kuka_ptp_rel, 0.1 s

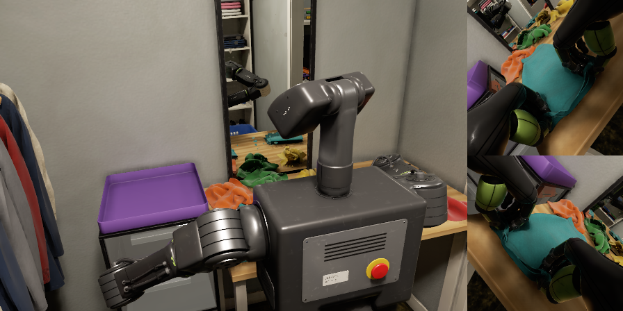R joints 75 28 -113 124 15 -73 96, 391 -13 814, 13 5 -99, 93 34 14, 6, tips 17 40 121, 21 59 123, 4 63 124, -13 62 121, -28 64 109. L joints 35 49 -69 131 12 -68 60, 391 111 815, 13 -5 -99, -93 34 -14, 0, tips 17 -46 119, 21 -61 124, 4 -62 124, -13 -61 122, -28 -62 110. Torso joints 404. Base. Camera -525 300 1580, 90 -18 -40, -22 -97 -6

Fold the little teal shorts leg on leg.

R: GRIP(0.0)
L: PTP_REL {A1 0.15, A2 -0.14, A3 0.06, A4 -0.26, A5 0.19, A6 0.06, A7 -0.13}
L: GRIP(0.0)
L: SET_index({index_x -0.4, index_y 1.6, index_z 0.4})
L: SET_middle({middle_x 0.8, middle_y 1.1, middle_z 0.1})
